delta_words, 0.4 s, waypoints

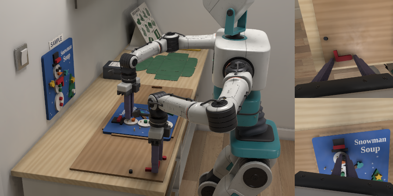R -73 848 1745, 0 100 0, 46 0 89, 13. L 47 872 1377, 0 100 0, 20 0 98, 79. Base. Camera 1701, 0 40 92, 100 -1 0

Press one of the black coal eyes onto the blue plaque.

R down 6 tipaway 0 close 7 L down 6 tipaway 0 B500500500
